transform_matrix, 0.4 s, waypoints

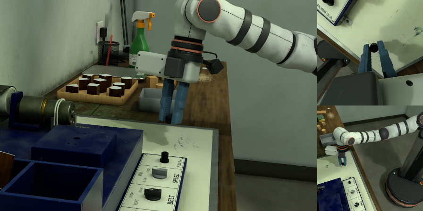R 419 -557 832, 17 5 -98, 31 -95 1, 18. Camera 986 101 1091, -60 -75 -26, -79 61 7
matrix: 0.937 0.306 0.168 0.419 0.303 -0.952 0.046 -0.557 0.174 0.007 -0.985 0.832; gripper: 0.018

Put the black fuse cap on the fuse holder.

matrix: 0.808 0.571 0.144 0.477 0.562 -0.821 0.098 -0.492 0.174 0.002 -0.985 0.849; gripper: 0.013
